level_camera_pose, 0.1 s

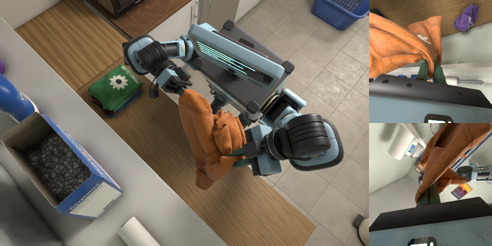R 43 625 314, 62 5 -79, 44 81 39, 3. L 137 643 165, -59 80 -5, 10 1 -99, 13. Base. Camera 2134, 2 92 39, 100 -2 0
R511656328562505421544581539003 L534661291441580495510501401013 B500500500

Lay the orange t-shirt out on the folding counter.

R511655329562505421543582539000 L534660291441581494510500401053
